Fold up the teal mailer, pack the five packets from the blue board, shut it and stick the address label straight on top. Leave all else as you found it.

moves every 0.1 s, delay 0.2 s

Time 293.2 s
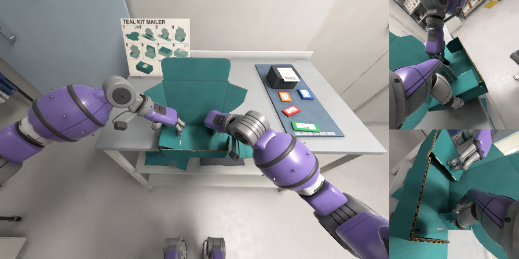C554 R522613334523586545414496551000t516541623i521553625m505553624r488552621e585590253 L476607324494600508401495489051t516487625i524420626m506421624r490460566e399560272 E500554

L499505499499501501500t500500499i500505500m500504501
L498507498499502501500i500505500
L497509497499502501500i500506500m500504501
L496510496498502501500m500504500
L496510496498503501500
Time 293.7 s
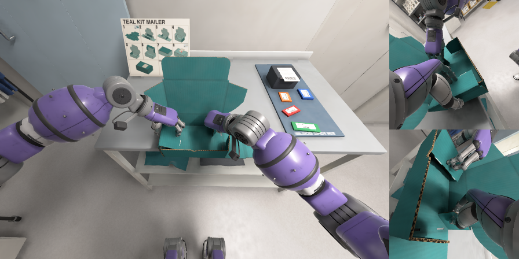C554 R522612334523586545414496551000t515541623i521553625m505553624r488553621e585590253 L476608323495600508401495491049t515487624i524423626m506423625r490460566e399561272 E500554

L495509496499503501500t500492500i499505499r500500499
L496507497r500500498
hold
hold
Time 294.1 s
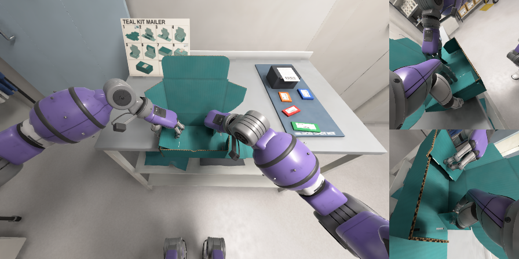C554 R522612334523586545414496551000t515541623i521553625m505553624r488553621e585590253 L475609322495600508400495494043t515482624i523425626m506423625r490460565e399561271 E500554

Lr500500499
hold
L496505499
L495507499
L493508499
L493507499
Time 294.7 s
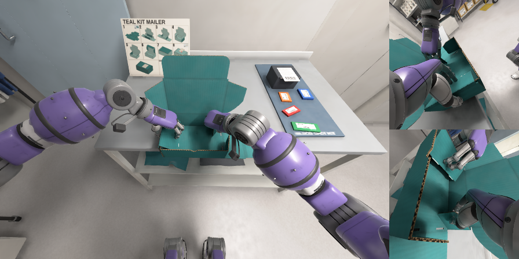C554 R522612334523586545414496551000t515541623i521553625m505553624r488553621e585590253 L475609322495600508400495494043t515482624i523425626m506423625r490460563e399561271 E500554

L493506499t500496499i500506499m501505499
L495504500i500507499m500505499
L497503500t500496500m500505500
Li500505500m500503500
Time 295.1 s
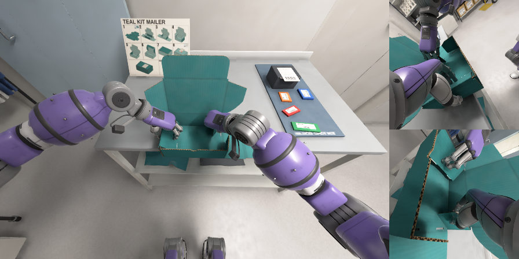C554 R522612334523586545414496551000t516541623i521553625m505553624r488553621e585590253 L473612322494600507400495494036t516478624i523427625m506426624r490460563e398561270 E500554

Lt500498500i500505500m500503500
Lt500497500i500505500m500503500
Lt500497499i500506499m500504499
Lt500497499
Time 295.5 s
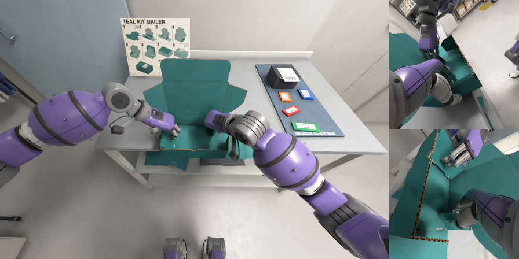C554 R522612334523586545414496551000t516541623i521553625m505553624r488553621e585590253 L473612322494600507400495494030t516475624i524430625m506429625r490460563e398561270 E500554

Lt500497499i499506499m500504499
Lt500498500m500503500
hold
hold
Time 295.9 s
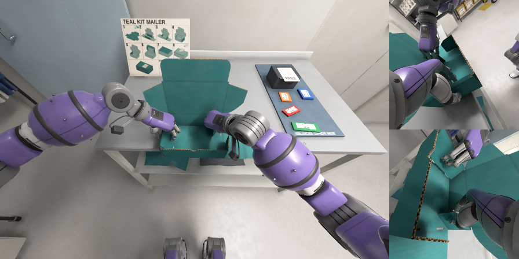C554 R522612334523586545414496551000t516541623i521553625m505553624r488553621e585590253 L473612322494600507400495494023t516471623i524434625m506433624r490460563e398561270 E500554

Lt500498500i500504499m500502500
R502505501
L500501500t500497500m500503500
L500502499t500496499i500505499m500503499
